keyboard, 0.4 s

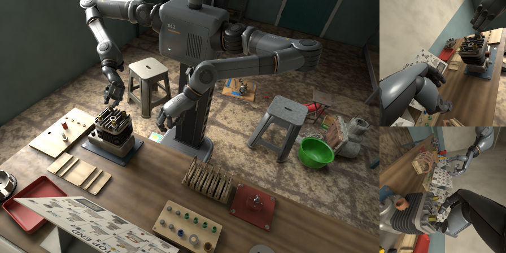R -267 618 696, -31 71 -64, 76 -22 -61, 10, tips 17 28 123, 25 65 125, 6 44 74, -13 40 67. L -11 589 569, 0 100 0, 87 0 50, 47, tips 17 -15 124, 26 -78 125, 6 -78 125, -13 -40 66. Base. Camera 832, 7 72 69, 100 -9 0

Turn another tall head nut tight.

R> r5 w1 q13 x1 L> w1
